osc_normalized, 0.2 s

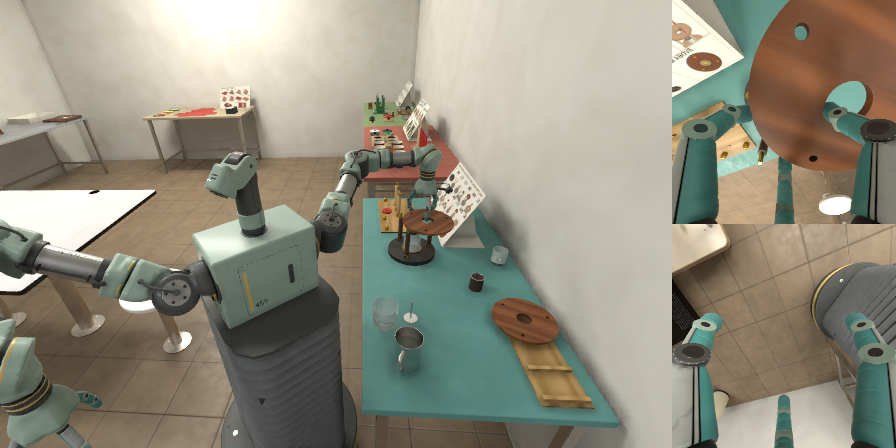R 171 -470 220, 0 0 -100, 0 100 0, 142, tips 0 -82 147, 71 41 147, -71 41 147. L -36 736 222, 0 0 -100, 83 -56 0, 80, tips 0 54 147, 39 -22 146, -40 -22 146. Base. Camera 730 -222 867, -72 48 -50, 58 82 -4

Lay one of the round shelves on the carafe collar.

[0.000, 0.000, 0.000, 0.000, 0.000, 0.000, -1.00, 0.000, 0.000, 0.000, 0.000, 0.000, 0.000, 0.000, 0.000, 0.000, -0.243, 0.117, -0.052, 0.006, -0.008, -0.106, 0.08, 0.000, 0.000, 0.000, 0.000, 0.000, 0.000, -0.009, -0.002, 0.000, 0.000, 0.000, 0.000]
